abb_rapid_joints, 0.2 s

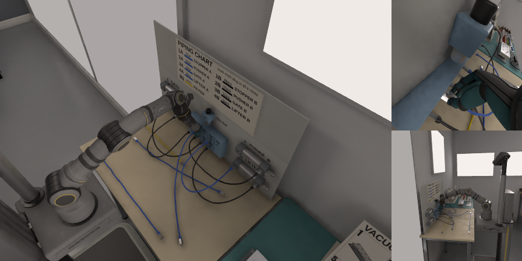R joints 15 50 34 63 -53 69 119, 638 -24 121, 26 26 -93, 3 -96 -26, 9, tips 12 29 105, 18 50 106, 3 50 105. Torso joints 568. Base. Camera 108 -642 1058, 43 50 -75, 76 -65 1
MoveAbsJ [15.4,50.0,34.0,62.9,-53.1,69.3,119.3], vmax, fine, tool0;
g_MoveTo 9.1;
Set_thumb [11.8,28.5,104.8];
Set_index [18.1,49.9,105.8];
Set_middle [3.2,50.5,104.8];
Set_torso [568.1];
Set_base [0.0,0.0,0.0];

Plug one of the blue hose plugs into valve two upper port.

MoveAbsJ [15.2,50.1,34.1,62.0,-53.0,69.8,119.0], vmax, fine, tool0;
g_MoveTo 0.0;
Set_thumb [13.7,41.8,100.8];
Set_index [17.1,42.0,103.2];
Set_middle [3.6,44.7,102.2];
Set_base [0.0,0.3,0.0];
